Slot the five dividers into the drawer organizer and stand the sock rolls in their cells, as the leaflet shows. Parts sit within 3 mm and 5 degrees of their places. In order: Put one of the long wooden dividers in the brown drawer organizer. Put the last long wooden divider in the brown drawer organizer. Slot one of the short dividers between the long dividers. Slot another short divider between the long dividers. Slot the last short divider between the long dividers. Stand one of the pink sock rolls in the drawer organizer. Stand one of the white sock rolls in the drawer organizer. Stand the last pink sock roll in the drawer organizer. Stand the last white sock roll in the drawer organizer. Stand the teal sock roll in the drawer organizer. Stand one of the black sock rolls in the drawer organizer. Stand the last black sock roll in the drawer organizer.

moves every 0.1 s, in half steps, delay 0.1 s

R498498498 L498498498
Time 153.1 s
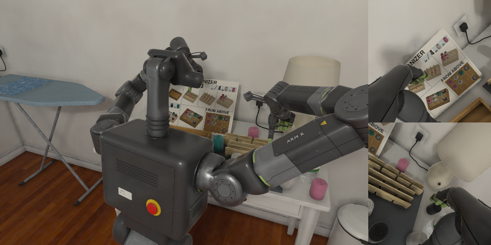C528 R579626454500600500552500586096t515488623i521606624m504606625r487607622l472604602e586557358 L509607537500600500448500414096t515512623i521394624m504394625r487393622l472396602e433606514

hold
Li501500500r500511501l500502501
Li502500500m501500500r500542494l502524507
Li502500500m502500500r502563467l506554496
Lr503548448l507560467
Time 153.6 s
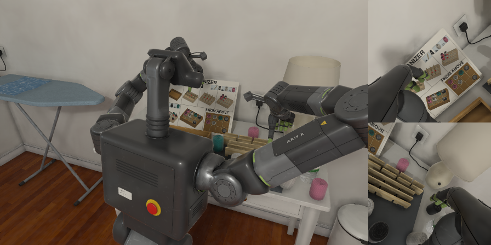C528 R579626454500600500552500586096t515488623i521606624m504606625r487607622l472604602e586557358 L509607537500600500448500414096t515512623i523395624m505394625r487426619l473413608e433606514

Ll504536455
Ll501509467
Ll500499488
Li500502501r500500495l501499494
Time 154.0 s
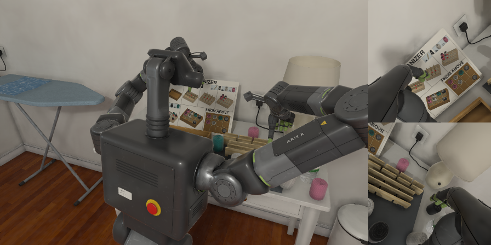C528 R579626454500600500552500586096t515488623i521606624m504606625r487607622l472604602e586558358 L509607537500600500448500414096t515512623i523394624m506394625r490460570l478462564e433606514

L506502497t500494501i500509501m500506500
L519510494t500489501i500514501m500512500e504490500
L537520488500498500500t500489501i501512500m500512500
L549528485500496500500t500488500i501510500m500512500
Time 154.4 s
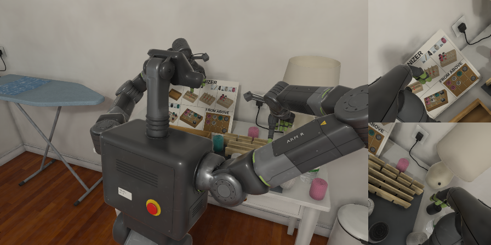C528 R579626454500600500552500586096t515488623i521606624m504606625r487607622l472604602e586558358 L512609537500600500448500414084t515504624i523407626m506403625r490460566l479461559e434605514

L558534482500496500500t500488500i500511500m500512500e542506495
L560536479500496500500t500488500i500511500m500512500
L558534480502496498500t500488500i500511500m500512500
L558536480502496498500t500489500i500512500m501512500
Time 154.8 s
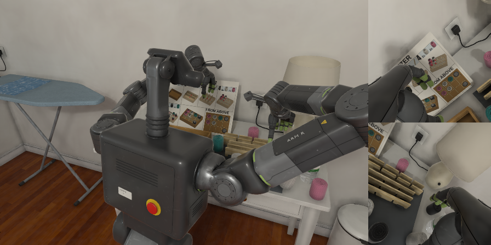C528 R579626454500600500552500586096t515488623i521606624m504606625r487607622l472604602e586557358 L524616533500600500451499413055t515489624i524421626m506418625r490460566l479461559e442606513

L558534480500496500500t500490500i500512500m501512500
L560534479500496500500t500491500i500506500m500507500
L556532482t500492500i500504500m500505500
L551530484500496498500t500497500m500503500
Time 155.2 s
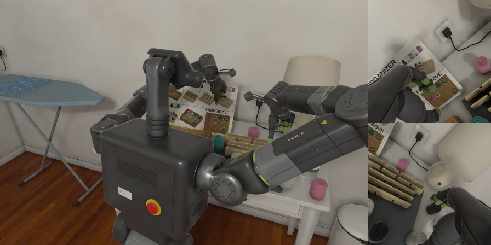C528 R579626454500600500552500586096t515488623i521606624m504606625r487607622l472604602e586557358 L537624529500600500454500411030t515476624i524433626m506431625r490460566l479461559e453609511

L539524488t500501500m500501500
L527516491t500496499i500503499m500503499
L513506495t500497500i500500499m500501500
Lt500496499i500501499m500502499
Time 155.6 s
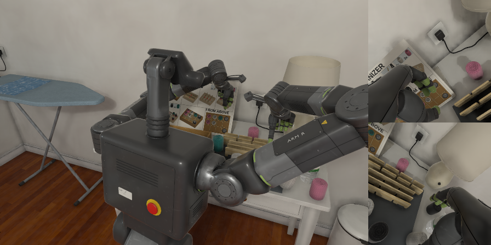C528 R579626453499600500552500586096t515488623i521606624m504606625r487607622l472604602e586557358 L546629527500600500455500411023t515473624i524436625m507434625r490460566l479461559e461611508

L498500498t500500501i500499500m500499500
Lt500501500
Li500499501m500499501
hold
L496496498
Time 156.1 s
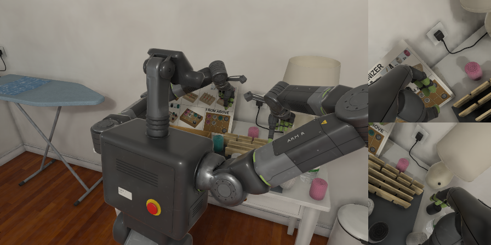C528 R579626453500600500552500586096t515488623i521606624m504606625r487607622l472604602e586557358 L546629526500600500455500411023t515472624i524434626m507434626r490460566l479461559e461611508

L494494499
hold
hold
hold
L511508495500498500500
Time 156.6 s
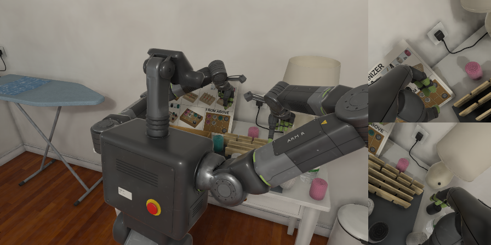C528 R579626453500600500552500586096t515488623i521606624m504606625r487607622l472604602e586557358 L546629526500600500455500411024t515472624i524434626m507434626r490460566l479461559e461611508

L527520491
L543534485502498500500e535506486
L553542484502496500500
L556546482
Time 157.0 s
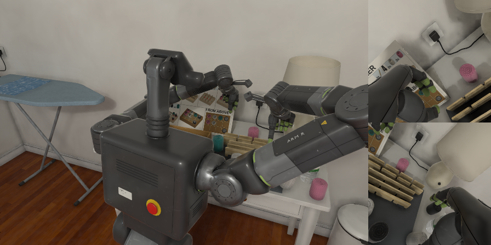C528 R579626453499600500552500586096t515488623i521606624m504606625r487607622l472604602e586557358 L553634524500600500456500410024t515472624i524434626m507434626r490460566l479461559e465612506

L558546482500498498500
L558548482500496500500
L560546479e552502464
L558546480e548490465
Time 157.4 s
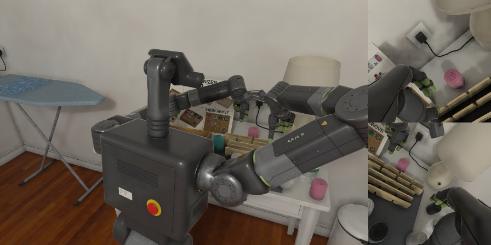C528 R579626453500600500552500586096t515488623i521606624m504606625r487607622l472604602e586557358 L566645520499600500459499409024t515472624i524434626m507434626r490460566l479461559e477615500

L556544480502496498500e548484461
L552540482e549482454
L547536485
L535526490500498498500
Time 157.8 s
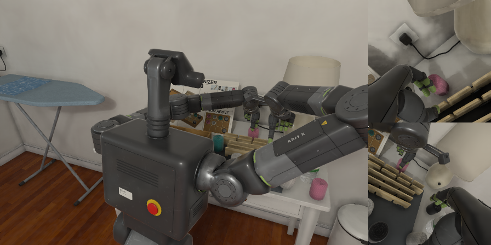C528 R579626453500600500552500586096t515488623i521606624m504606625r487607622l472604602e586557358 L578655517500600500460500408024t515472624i524434626m507434626r490460566l479461559e487612491

L523520491
L510506497
L502500498
hold
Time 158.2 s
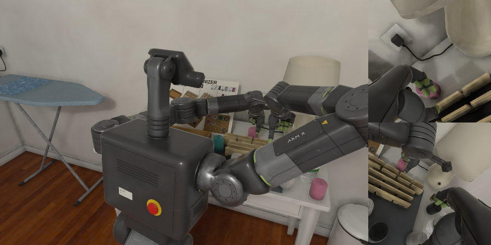C528 R579626453499600500552500586096t515488623i521606624m504606625r487607622l472604602e586557358 L583658515500600500461500408024t515472624i524434626m507434626r490460566l479461559e493613485

hold
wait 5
L498502500t500498501i500503500m500503500
L498508500t500498499i500502499m500502499
L500516500t501490498i499506499m500505498r500499498l500499499
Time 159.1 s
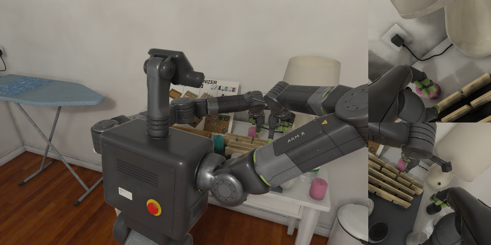C528 R579626453500600500552500586096t515488623i521606624m504606625r487607622l472604602e586557358 L583659515500600500461500408023t515472624i524435626m507435626r490460566l479461559e493614485

L502520500t500497500i500502500m500502500r500499500l500499500
L504522500t500494499i500503499m500503499r500500499l500500499
L502520500t499503501i500498500m500499501r500500501l500500501
L500514500
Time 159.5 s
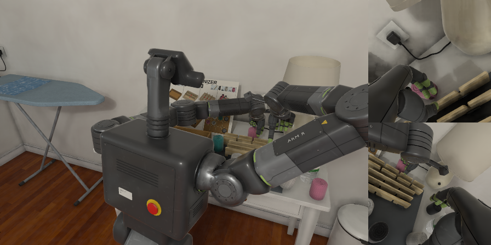C528 R579626453500600500552500586096t515488623i521606624m504606625r487607622l472604602e586557358 L584663515500600500461500408012t515466624i524439625m507438625r490459565l479461559e494616483

L500508500l500500501
hold
hold
hold
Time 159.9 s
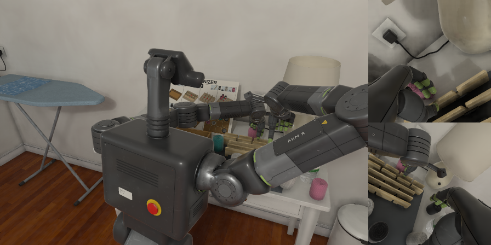C528 R579626453499600500552500586096t515488623i521606624m504606625r487607622l472604602e586557358 L585666516500600500461500408016t515469624i523437625m507437625r490460566l479461560e495617482

L496498498
L496502498
L496504498
L496506498
L496508498
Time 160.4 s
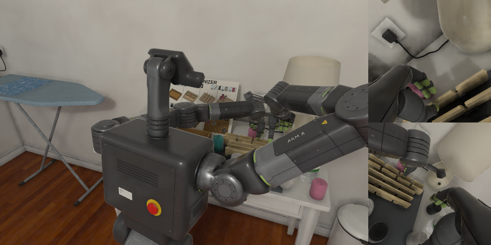C528 R579626453500600500552500586096t515488623i521606624m504606625r487607622l472604602e586557358 L584667516500600500461500408016t515469624i523437625m507437625r490460566l479461560e495618482

L496510498
L496510500
L496508500
L496508498500498502500
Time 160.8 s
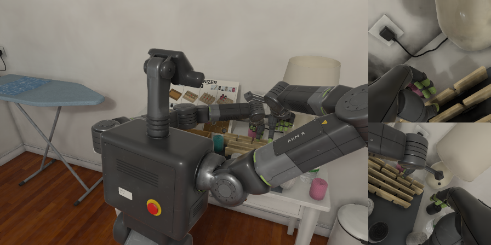C528 R579626453500600500552500586096t515488623i521606624m504606625r487607622l472604602e586557358 L584669515500600500461500408016t515469624i523437625m507437625r490460566l479461560e495619482

L496508498
L498508498500500500500
L498504498e500498502
L496502498
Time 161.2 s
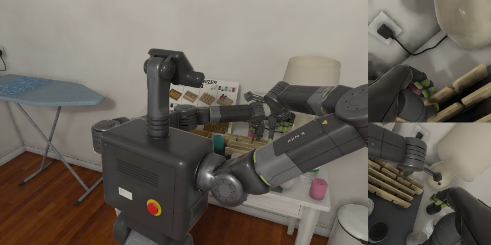C528 R579626453499600500552500586096t515488623i521606624m504606625r487607622l472604602e586557358 L584671515499600500462500408016t515469624i523437625m507437625r490460566l479461560e495620481

hold
hold
hold
hold
